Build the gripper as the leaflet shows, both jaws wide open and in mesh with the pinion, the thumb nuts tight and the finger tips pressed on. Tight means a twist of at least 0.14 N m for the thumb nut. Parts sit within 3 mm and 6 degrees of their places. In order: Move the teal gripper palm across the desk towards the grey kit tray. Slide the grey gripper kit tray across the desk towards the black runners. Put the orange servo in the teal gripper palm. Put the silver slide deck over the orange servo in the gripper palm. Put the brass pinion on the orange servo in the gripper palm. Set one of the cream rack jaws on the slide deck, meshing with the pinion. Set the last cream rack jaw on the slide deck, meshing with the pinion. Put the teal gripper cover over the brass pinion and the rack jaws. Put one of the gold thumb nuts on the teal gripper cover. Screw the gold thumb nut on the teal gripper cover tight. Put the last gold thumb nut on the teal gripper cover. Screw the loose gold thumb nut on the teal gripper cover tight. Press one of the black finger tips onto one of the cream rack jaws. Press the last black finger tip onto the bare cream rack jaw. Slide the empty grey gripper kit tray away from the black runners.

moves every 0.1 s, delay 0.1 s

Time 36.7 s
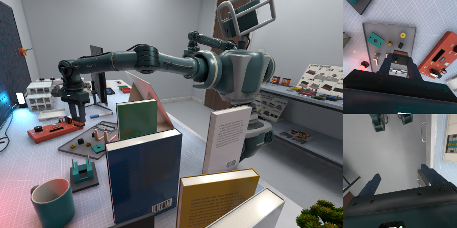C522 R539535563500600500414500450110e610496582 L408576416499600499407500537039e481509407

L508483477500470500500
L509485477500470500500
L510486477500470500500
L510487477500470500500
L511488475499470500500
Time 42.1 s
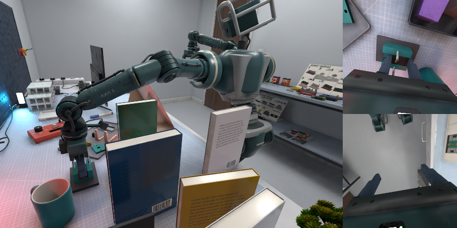C522 R539535563500600500414500450110e610496582 L434597362501600499549499413039e498513392

L500500500
hold
hold
hold
L500494500
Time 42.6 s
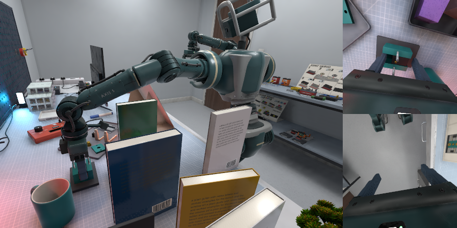C522 R539535563500600500414500450110e610496582 L434597363501600499549499413068e498512392

L500484500
L500471500
L499461502
L498460512e506473503
L495466530e504471506
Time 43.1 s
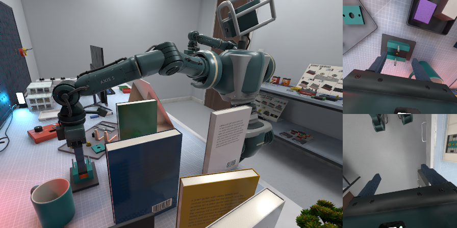C522 R539535563500600500414500450110e610496582 L434583363501600499549499413068e500506392

L492475544499503500500e505474507
L491485550499508501500e501479508
L491492551498512501500e499483508
L492497552498515501500e496489508
L492498553499518501500e494492508
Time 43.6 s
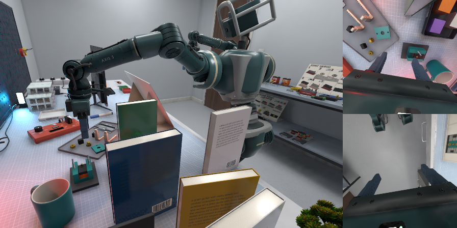C522 R539535563500600500414500450110e610496582 L429573387500600496537497407068e501493396

L493497554499519500500
L494497555500518500500
L495500556500518499500
L495503556501518499500
L495505556502518499500
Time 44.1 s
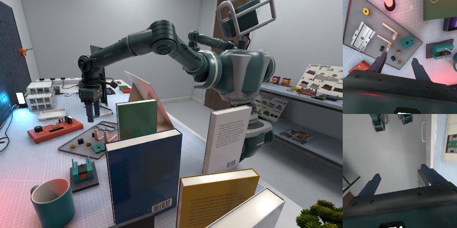C522 R539535563500600500414500450110e610496582 L425573417498600495504495400068e496491401

L495508556502518498500
L496512556502519498500
L496518553502518499500
L495525546502517499500
L494528532502515499500
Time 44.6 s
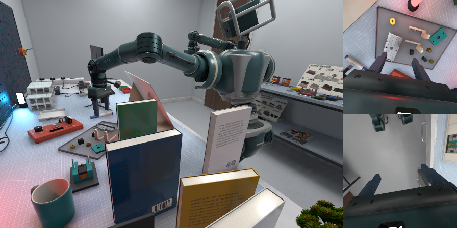C522 R539535563500600500414500450110e610496582 L421579446500600499471499404068e484499407

L496527516501510500500
L499518505500505501500
L500508501
hold
hold
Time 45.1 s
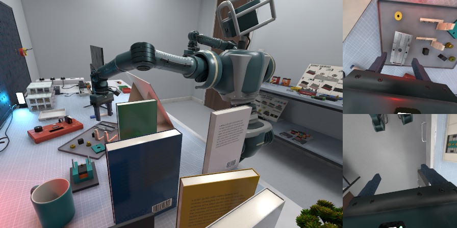C522 R539535563500600500414500450110e610496582 L420589453500600499458500409068e478507412

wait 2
L500508500
L500516499
L500522499501500499500
L499523499
L499522499500500500500
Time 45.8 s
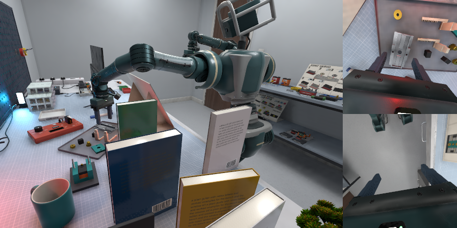C522 R539535563500600500414500450110e610496582 L420595452500600500458500409068e477508413

L500517499
L500509500
hold
hold
hold
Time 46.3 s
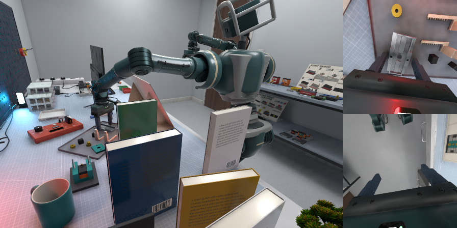C522 R539535563500600500414500450110e610496582 L420602452500600500458500409068e475511414

L500500499500500500460
L500500499500500500460
L500500500500500500460
L500500500500500500460
L500500500500500500490
L500500500500500500490
L500494500500500500490
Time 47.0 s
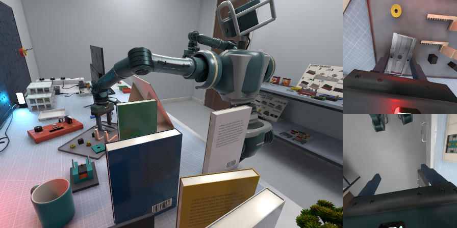C522 R539535563500600500414500450110e610496582 L420602452500600500458500409056e475511414

L500484500
L500471498500501500500
L500459493500503500500
L500455483501505499500
L500459472501507499500
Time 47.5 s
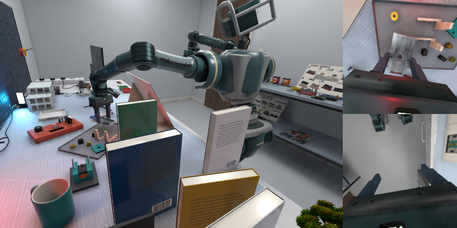C522 R539535563500600500414500450110e610496582 L420588450500600500456500410056e478506412

L500468462501509499500
L500477454501510498500
L501483449500510498500
L502488447500510499500
L502491447500510500500
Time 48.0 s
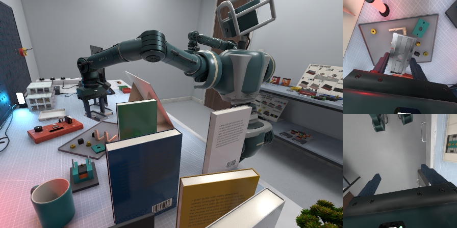C522 R539535563500600500414500450110e610496582 L421574427503600502441503419056e487498404

L501493447500509500500
L501494447500509500500
L503495447500510500500
L506496447499510501500
L509498447499510502500
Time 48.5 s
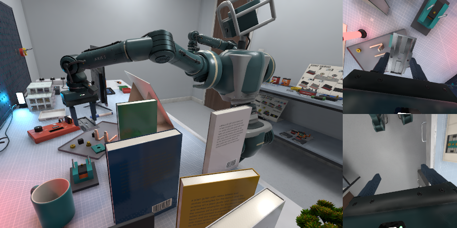C522 R539535563500600500414500450110e610496582 L423571399503600502427504431056e494498398

L511499447499510502500
L513499448499510501500
L514504450499509501500
L514511454499509501500
L511518466499508501500
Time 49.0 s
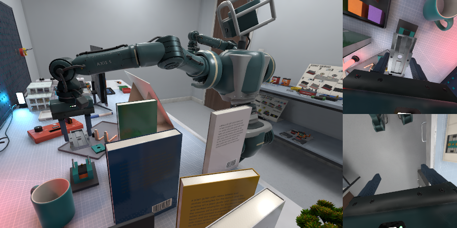C522 R539535563500600500414500450110e610496582 L431572371501600501416501445056e501502393

L506520483499505500500
L503516496499503500500
L501508500
hold
hold
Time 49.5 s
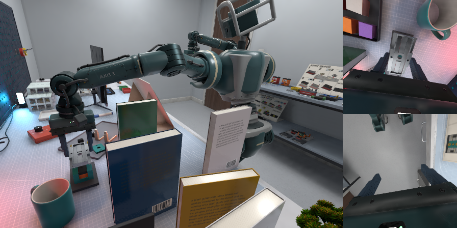C522 R539535563500600500414500450110e610496582 L434580364500600500412500452056e502507390

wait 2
L499501502
L498504503501499500500
L499506503
L500506501
L500506500
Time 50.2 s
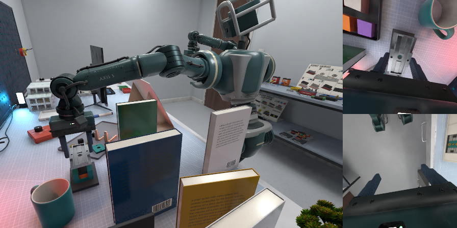C522 R539535563500600500414500450110e610496582 L433582365500600501413501451056e502508390

L499506501e496500502
L499504501
hold
L500500501500500500500
hold
L500501501
L499507501
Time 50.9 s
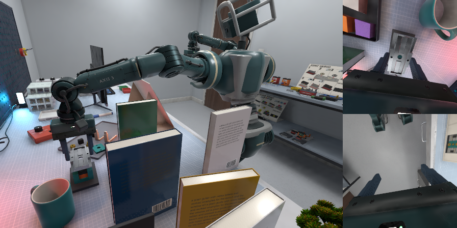C522 R539535563500600500414500450110e610496582 L433584365501600500413501451056e501508391

L499513501
L500514501
L500513502
L500510502
L499507502
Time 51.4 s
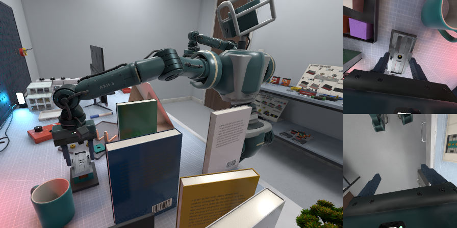C522 R539535563500600500414500450110e610496582 L433589365501600500413501451056e500511391

L499504502
hold
hold
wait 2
L499503502501500500515
L499503502501500500509
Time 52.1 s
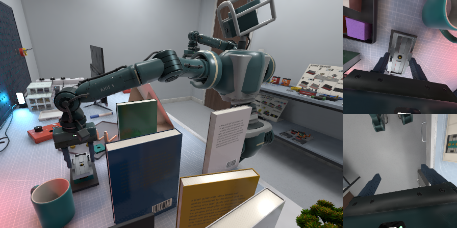C522 R539535563500600500414500450110e610496582 L433591365501600500413500451056e500512391

hold
L501500499
L501494499
L500485499
L499475502500497500500
